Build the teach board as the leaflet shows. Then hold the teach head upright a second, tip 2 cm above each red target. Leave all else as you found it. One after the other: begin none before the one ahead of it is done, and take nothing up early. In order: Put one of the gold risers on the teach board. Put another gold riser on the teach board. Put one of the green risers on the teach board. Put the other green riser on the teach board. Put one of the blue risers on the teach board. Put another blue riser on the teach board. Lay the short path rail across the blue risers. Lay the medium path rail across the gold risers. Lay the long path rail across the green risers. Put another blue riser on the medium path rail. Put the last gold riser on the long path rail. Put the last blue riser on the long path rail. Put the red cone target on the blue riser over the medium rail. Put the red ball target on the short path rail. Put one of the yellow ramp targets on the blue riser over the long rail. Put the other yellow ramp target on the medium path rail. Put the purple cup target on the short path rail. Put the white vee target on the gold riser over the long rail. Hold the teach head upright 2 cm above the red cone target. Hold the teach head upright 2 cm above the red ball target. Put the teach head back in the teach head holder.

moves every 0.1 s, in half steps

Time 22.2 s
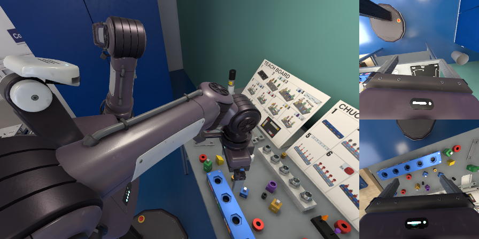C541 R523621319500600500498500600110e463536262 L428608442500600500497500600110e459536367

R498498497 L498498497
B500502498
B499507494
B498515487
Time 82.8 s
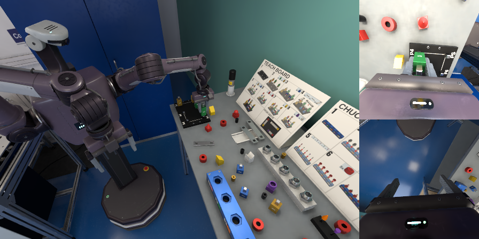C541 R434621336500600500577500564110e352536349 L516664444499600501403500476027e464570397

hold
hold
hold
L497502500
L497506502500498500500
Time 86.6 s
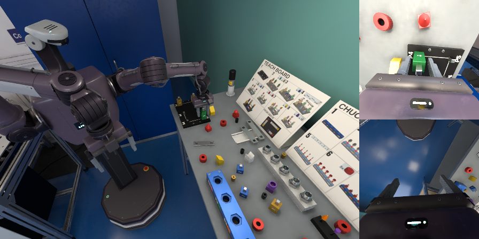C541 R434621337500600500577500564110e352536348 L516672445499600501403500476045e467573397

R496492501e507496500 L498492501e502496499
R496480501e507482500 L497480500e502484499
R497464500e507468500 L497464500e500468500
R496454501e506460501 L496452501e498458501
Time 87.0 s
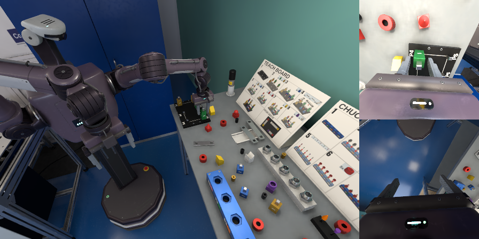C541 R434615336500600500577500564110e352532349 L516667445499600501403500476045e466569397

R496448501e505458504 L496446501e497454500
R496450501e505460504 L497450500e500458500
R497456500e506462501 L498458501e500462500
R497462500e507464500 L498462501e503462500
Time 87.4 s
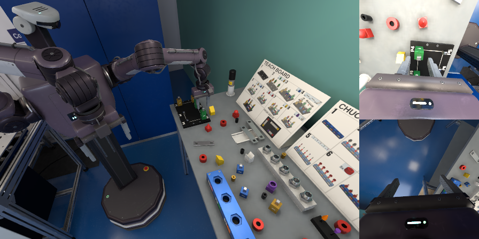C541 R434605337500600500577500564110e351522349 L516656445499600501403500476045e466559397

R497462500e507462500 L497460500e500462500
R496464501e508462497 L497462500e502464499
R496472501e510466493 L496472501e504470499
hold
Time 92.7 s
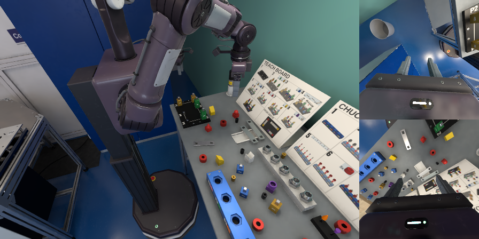C541 R548608404500600500531500595089e498517343 L486650544499600500474499403045e504551477

R514520462500534500500
R516520461500534500495e529522476
R516520461499534498500e532528473
R515520464499534498495e534530472
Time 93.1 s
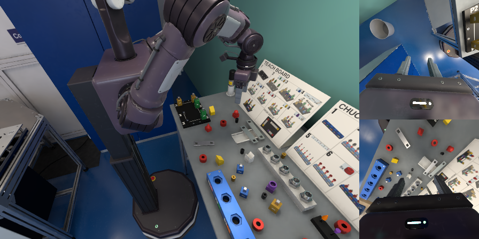C541 R551612397500600500553500585079e503521336 L486650544499600500474499403045e504551477

R514522462500536500500e531532472
R516520461500536500496e528532471
R514520459500534500500
R513520460500534500495e520526473
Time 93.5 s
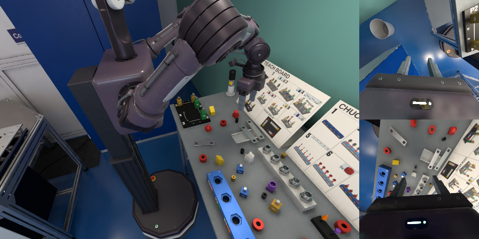C541 R555617388500600500576500565070e509528329 L487650544499600500474499403045e504551477

R513520460500534500500
R514520462500534500495
R514522462499534498500
R514522462499534498495
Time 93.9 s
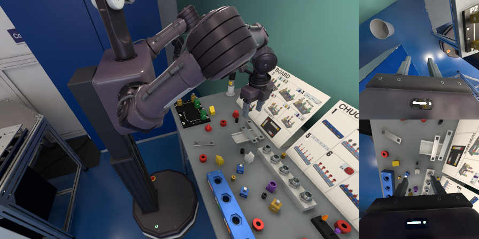C541 R559622380500600500590500543060e511532323 L487650544499600500474500403045e504551478

R512520459500536500500
R512520459500536500495
R512520459500534500500
R510520457500534500500
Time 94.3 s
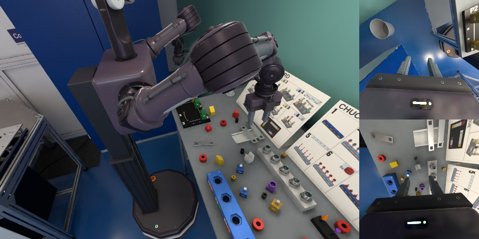C541 R562627371500600500599500517050e512536318 L486650544499600500474500403045e504551478

R510522450500534500500
R513524440500534497500
R512526433502534499500
R512528426500534500503e500538460
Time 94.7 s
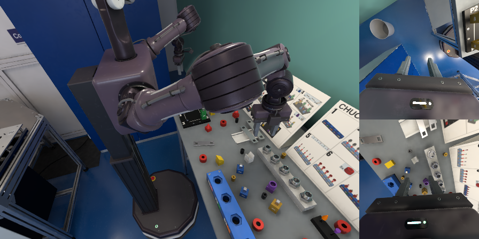C541 R565632359500600500600500491050e511541310 L486650544499600500474499403045e504551478

R512528423500536500500
R513528420500534500500
R511526419500534500500
R510526420499534498503
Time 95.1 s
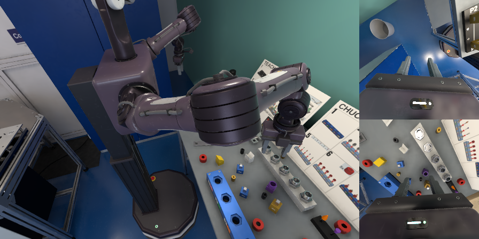C541 R568639341500600500593500464053e509549300 L487650544499600500474500403045e504551478

R508526421499536498495
R508526421500536500500e494536472
R507524422500534500500
R505524421498534501500
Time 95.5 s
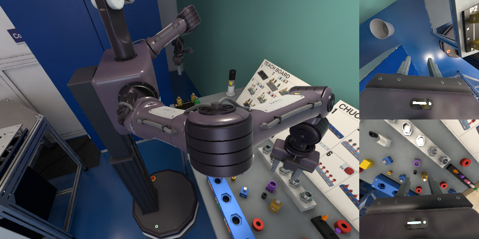C541 R570645324500600501580500441048e506556293 L487650544499600500474500403045e504551478

R503526420497534500500
R499526423499534498500e490536477
R497522422500534500500
R493518420500534500500
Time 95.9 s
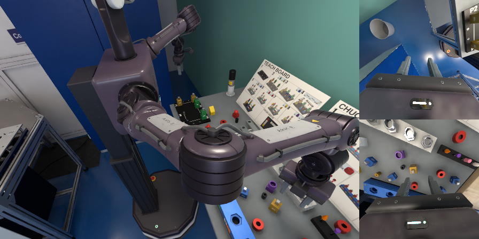C541 R571651307499600500562501421048e502563287 L487650543499600500474500403045e504551478

R490518420499536498500
R487518422499536498500
R482516423500534500500e482528483
R478514421500534500500
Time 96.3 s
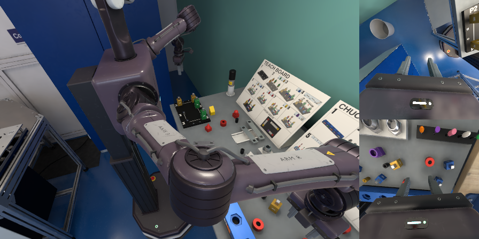C541 R569655289500600500538500408048e497568282 L487650543499600500474500403045e504551478

R474514419500534500500
R474512419499534498500
R475514424497534500500
R479514436498530501500
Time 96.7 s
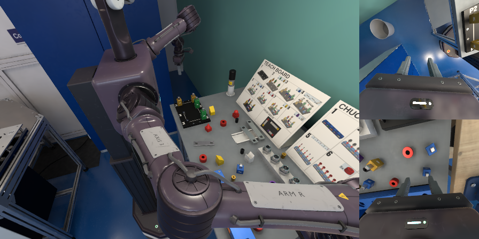C541 R563658271500600500513500401048e492573279 L487650543499600500474500403045e504551478

R486520461500518500500
R491522484e502516499
R493514498497502500500
hold
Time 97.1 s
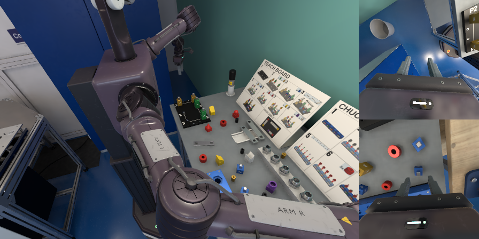C541 R562663265500600500505500400048e492575278 L487650543499600500474500403045e504551478

hold
hold
R498498501
hold
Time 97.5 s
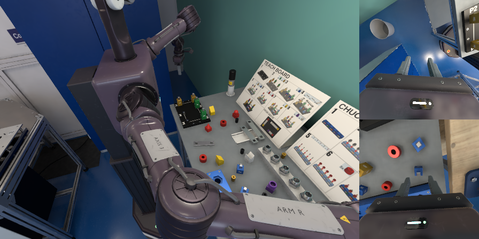C541 R562663265500600499504499400048e492575278 L487650543499600500474500403045e504551477

R498502501
R500510503502502499500
R500522503502504499500
R500532503500508500500
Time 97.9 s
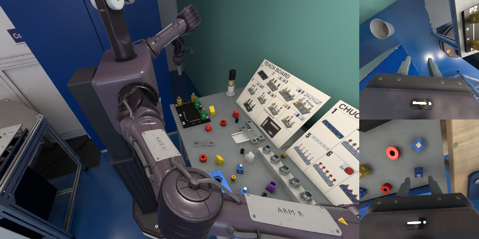C541 R562666266500600500503500400048e492576279 L487650543499600500474500403045e504551477

R500538503
R500540503e516518505
R500540503
R496540501
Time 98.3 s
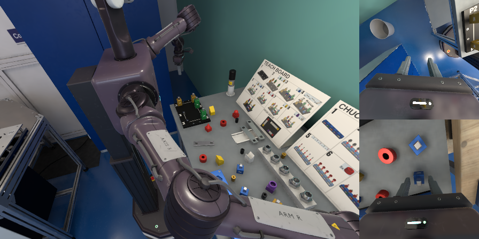C541 R563676266500600500500500400048e495579280 L487650543499600500474500403045e504550478

R498532501
R497520500
R498508501
R498502501
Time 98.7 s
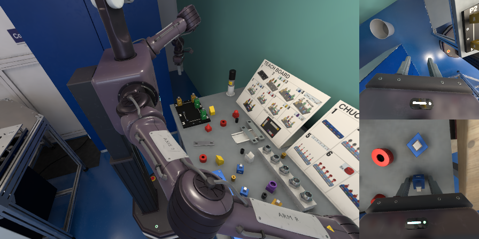C541 R563681266500600500500500400048e497580281 L487650543499600500474500403045e504551478

hold
hold
R497496502500502500460
R497496502500502500460
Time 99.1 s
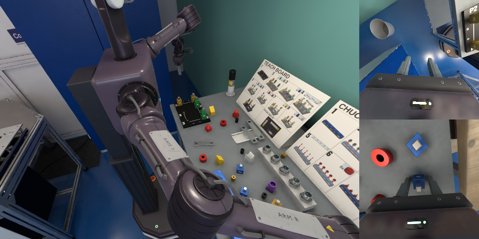C541 R563681266500600500499500400048e497580281 L487650543499600500474500403045e504551478

R498496501500500500460
hold
R497498502500500500460
R497498502500500500469
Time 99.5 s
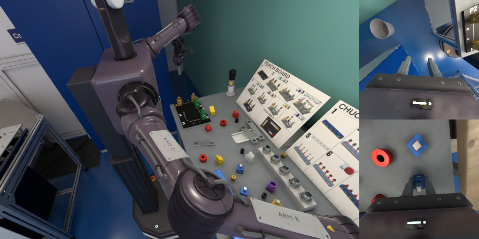C541 R563681266500600500499500400028e497580281 L487650543499600500474500403045e504551478

hold
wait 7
R494496502
hold
hold
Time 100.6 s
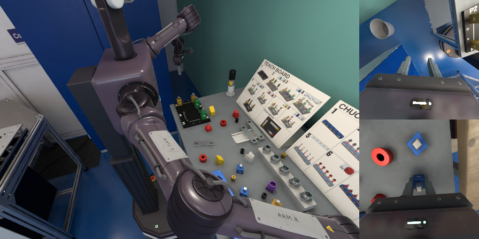C541 R562681266500600500500500400027e496580280 L487650543499600500474500403045e504551478

hold
R498488501
R497476502
R497458502499500498500
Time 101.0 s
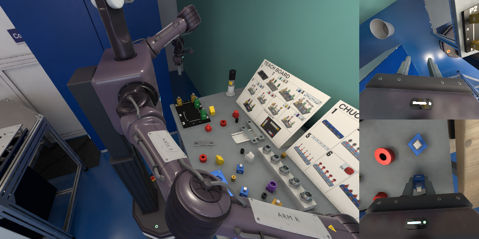C541 R562678266500600500500500400027e495580280 L487650543499600500474500403045e504551478

R500444503
R500434503
R496430505
R499428526
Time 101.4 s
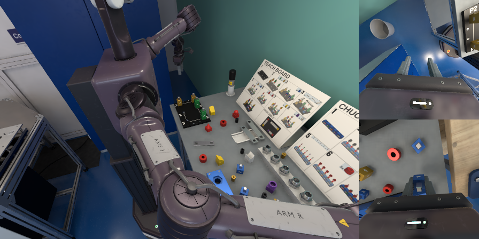C541 R562665266501600500499500400027e492577278 L487650543499600500474500403045e504551478

R505434549500498500500
R508456574500496500500
R509480591
R509490596501496502500
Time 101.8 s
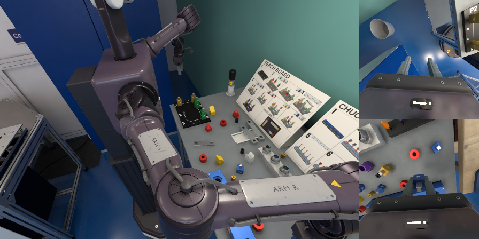C541 R565655283500600500502500400027e492576278 L487650543499600500474500403045e504551478

R509492596501496502500e532484519
R508492597500496500500
R507490600
R496494601500496500500e531484522
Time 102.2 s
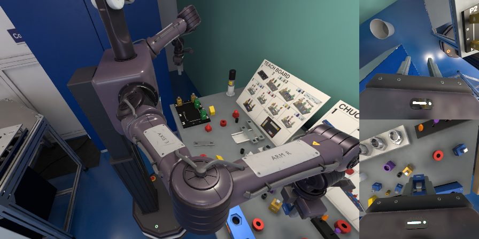C541 R567654305500600499504499400027e498573282 L487650543499600500474500403045e504551478

R485496599
R471498594502496499500e518486514
R457502590503496500500
R452500589501496502500
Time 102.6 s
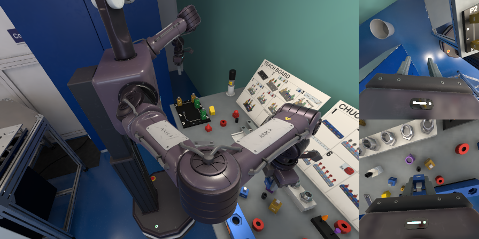C541 R560654326500600500507500400027e501570284 L487650544499600500474500403045e504551478

R452500589500496500500
R453502588500496500500e525478524
R455502586
R453500588501496502500
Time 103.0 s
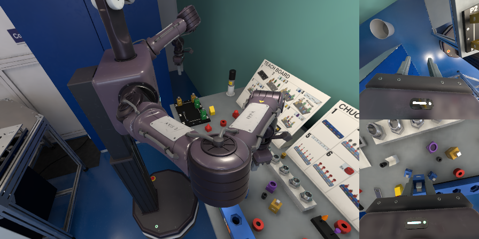C541 R550655345500600499510499400027e506567289 L487650544499600500474500403045e504551477

R449502589e539484538
R449502589502496499500
R449500586502496499500
R447502583501496502500e541478557
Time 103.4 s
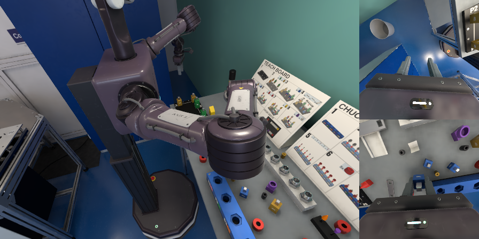C541 R539655365500600500513500401027e514564297 L486650544499600500474500403045e504551478

R447504583501496502500e541468567
R446504581500496500500
R443504581
R441504582502496499500
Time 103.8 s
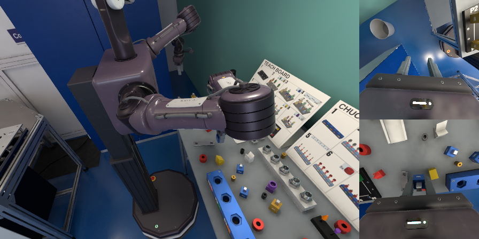C541 R527657383500600499515499401027e523560313 L487650544499600500474500403045e504551477

R443504581e535496586
R446504581501496502500
R447504583501496502500
R446504581500496500500
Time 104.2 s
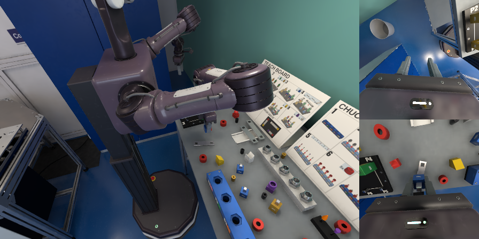C541 R515658402500600499519499402027e530560333 L486650544499600500474500403045e504551478

R449504579
R449504579503496500500
R449504579503496500500e495506594
R451504577500496500500
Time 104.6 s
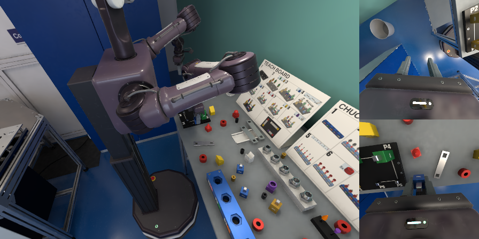C541 R504659420500600500521500402027e531562355 L487650544499600500474500403045e504551477

R451504577500496500500
R446508578
R447514575502496499500
R461524552
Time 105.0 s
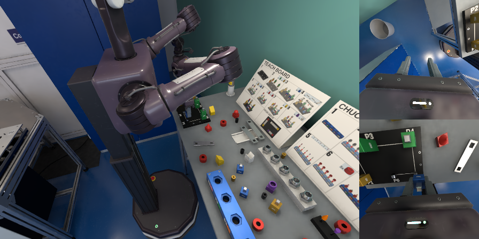C541 R493662437500600499524499403027e526565375 L486650544499600500474500403045e504551477

R482534526
R493530508
R499518498
R499508496
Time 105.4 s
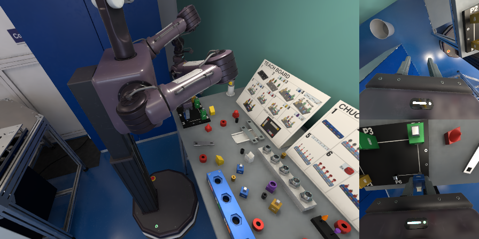C541 R492668439500600500524500403027e525569380 L487650544499600500474500403045e504550477

hold
hold
hold
hold
hold
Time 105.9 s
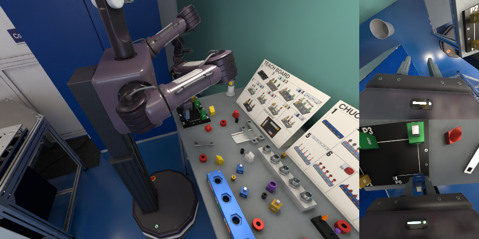C541 R492668439500600500524500403027e525569380 L486650544499600500474499403045e504550477

R499498496
R500500493
hold
hold
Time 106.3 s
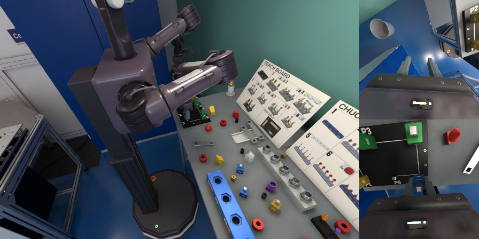C541 R492668439500600500524500403027e525569380 L486650544499600500474500403045e504550477

hold
R499500496
R499506496
R499510496
R499510496
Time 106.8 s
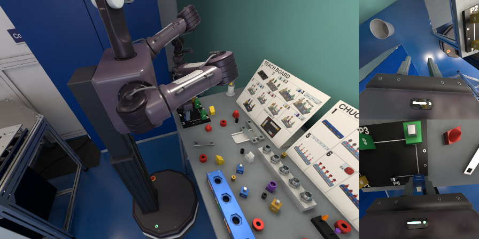C541 R492670438500600500524500403027e525570380 L486650544499600500474500403045e504550477

R499508496
R498508497
R498508497
R498508497
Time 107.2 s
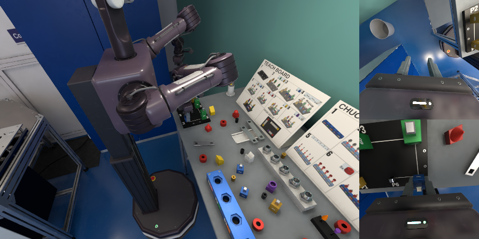C541 R492672438500600500524500403027e525571380 L486650544499600500474500403045e504550477

R498508497
R499510496
R500510493
R500508493
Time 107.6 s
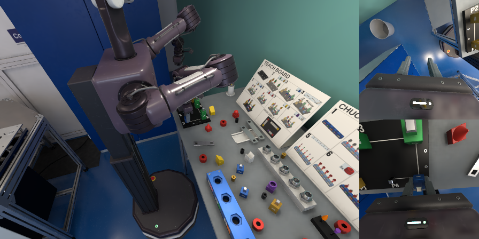C541 R492674438500600500524500403027e525572380 L486650544499600500474499403045e504550477

R500508493
R498510494
R498510494
R498508494
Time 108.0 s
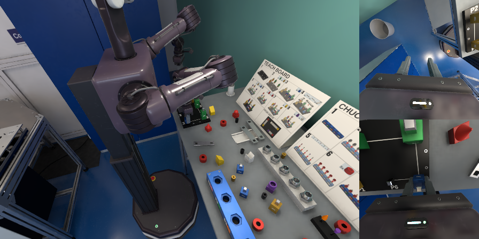C541 R492676438500600500524500403027e525574381 L486650544499600500474499403045e504550477

R498508494
R498508494
R500508493
R500510493
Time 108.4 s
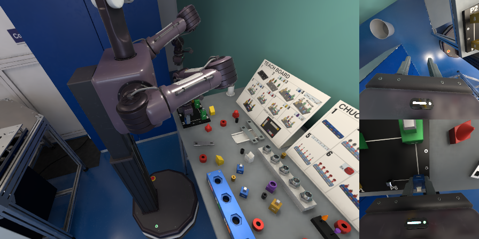C541 R492677438500600500524500403027e525574381 L486650544499600500474500403045e504550477

R499498496
hold
hold
hold
hold
